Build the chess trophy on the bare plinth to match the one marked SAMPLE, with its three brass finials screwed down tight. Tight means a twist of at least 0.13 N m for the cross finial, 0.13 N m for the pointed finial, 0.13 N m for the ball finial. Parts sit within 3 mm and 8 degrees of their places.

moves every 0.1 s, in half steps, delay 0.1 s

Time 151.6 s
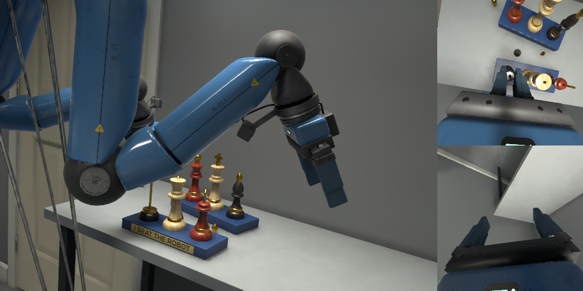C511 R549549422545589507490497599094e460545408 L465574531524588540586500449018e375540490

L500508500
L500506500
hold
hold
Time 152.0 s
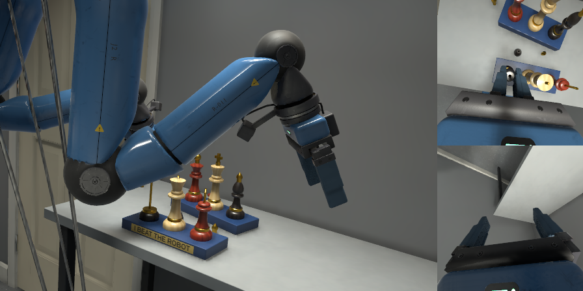C511 R549549422545589507490497599094e460545408 L465576531524588540586500449018e375540490

L500500500
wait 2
L500508500
L500518500
L500532500
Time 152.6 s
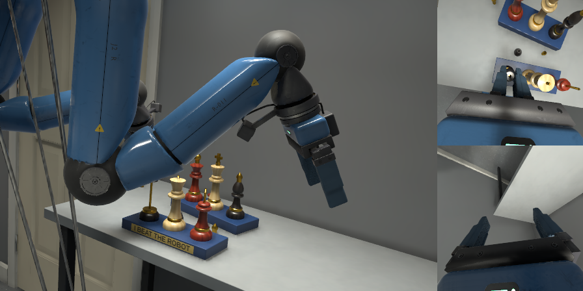C511 R549549422545589507490497599094e460545408 L465577531524588540586500449018e375540490

L500546500
L500554500
L500554500
L498548500
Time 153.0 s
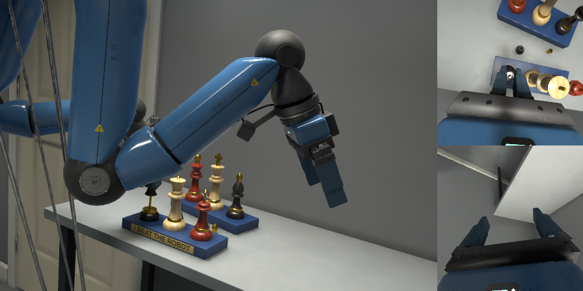C511 R549549422545589507490497599094e460545408 L465588531524588540586500449018e373540490

L498538498
L500526498
L500516500500500500513
hold
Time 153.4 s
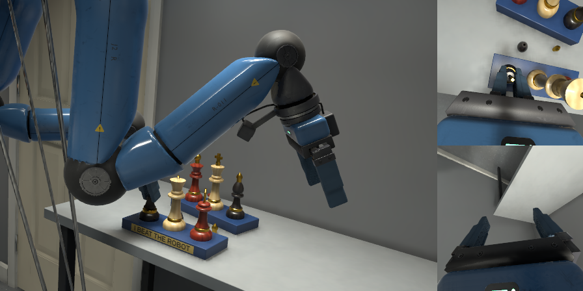C511 R549549422545589507490497599094e460545408 L465595531524588540586500449018e373540490

L500502500
hold
hold
hold
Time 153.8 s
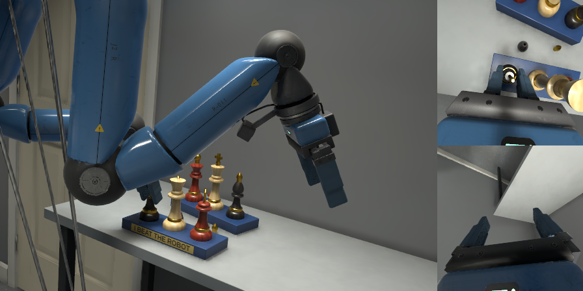C511 R549549422545589507490497599094e460545408 L465596531524588540586500449031e373540490

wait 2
L500488500
L500472500
L498452500
L498434500
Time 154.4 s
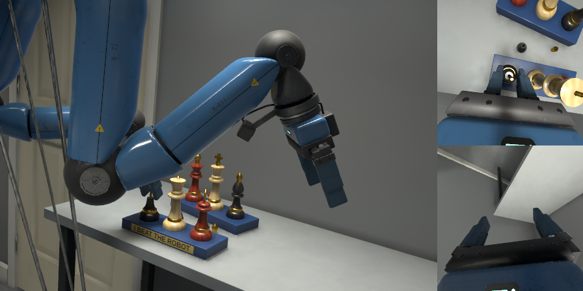C511 R549549422545589507490497599094e460545408 L465590531524588540586500449031e373540490

L500426500
L501430506
L495442525
L493456549
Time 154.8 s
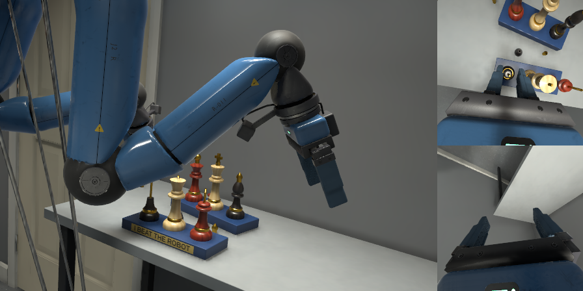C511 R549549422545589507490497599094e460545408 L464575534524588540586500449031e375540489

L492472576
L493486594502498500500
L498498603
L504506604500498500520
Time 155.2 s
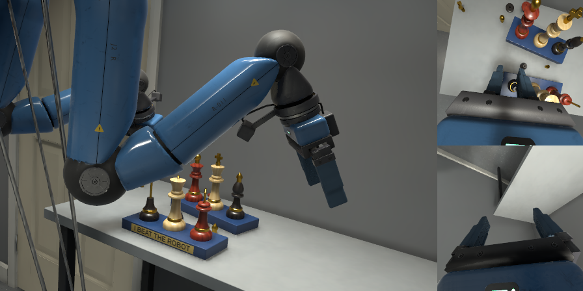C511 R549549422545589507490497599094e460545408 L463571550524588540586500449031e383542484

L512514605500498500500
L520518602
L528522599502496502500
L533524596
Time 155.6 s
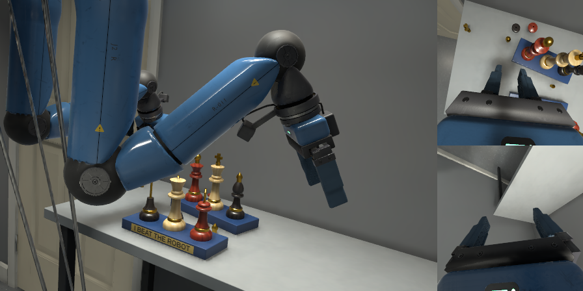C511 R549549422545589507490497599094e460545408 L466575573523589540587500450043e399545491

L543528591
L550530588500498500500
L556532583
L559534577502498498500
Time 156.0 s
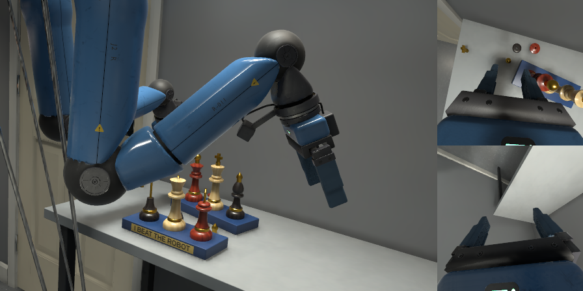C511 R549549422545589507490497599094e460545408 L477582595522589541588500452051e415544510

L560536567
L556536555500498500500
L548532542
L538528529
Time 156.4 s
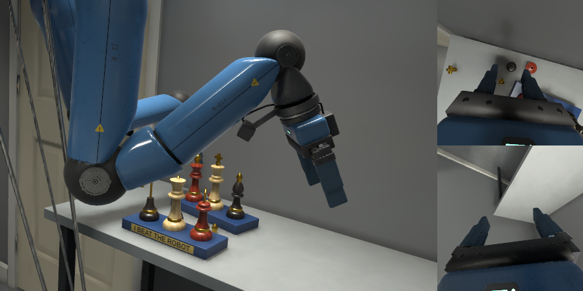C511 R549549422545589507490497599094e460545408 L489589608522589541588500453051e425540522

L524522515
L513516506
hold
hold
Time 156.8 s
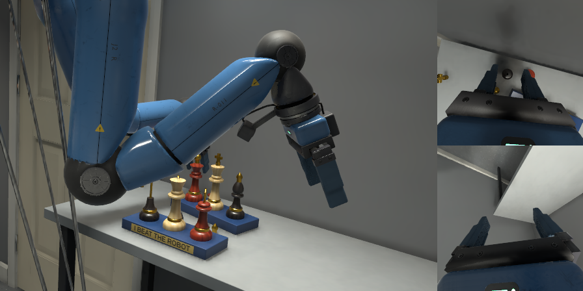C511 R549549422545589507490497599094e460545408 L492593611522589541588500453051e428538525

hold
hold
R500500500 L500502500
R500510500e500510500 L500512500e500510500
R500526500e500526500 L500526500e500528500
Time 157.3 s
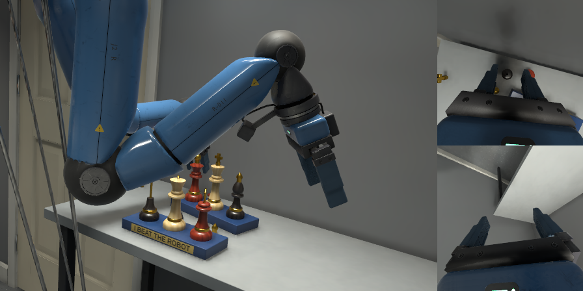C511 R549549422545589507490497599094e460546408 L492594611522588541588500453051e428539525

R500540500e498538500 L500540500e500540498
R500548500e494542499 L500548500e500542500
R500548500e494540499 L500548500e500542500
R500540500e500540500 L500540500e500540500
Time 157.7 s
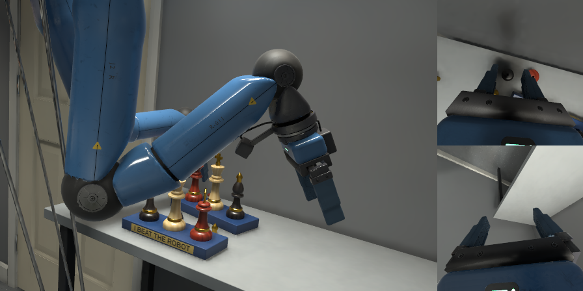C511 R549557422545589507490497599094e459553408 L492602611522589541588500453051e428545525

R498526500e508540501 L500526500e500540498
hold
hold
hold
